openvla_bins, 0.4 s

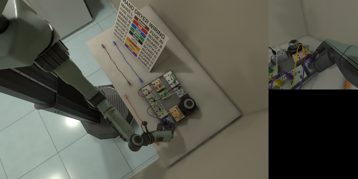R 207 206 1089, 36 -41 84, 92 30 -25, 9, tips 23 36 149, 21 76 151, 8 53 80, -13 49 74. Base. Camera 2045, -8 -28 -96

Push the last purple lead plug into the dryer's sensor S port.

125 129 120 128 128 128 20 126 129 128 128 128 128 128 129 132 128 128 130 128 128 128
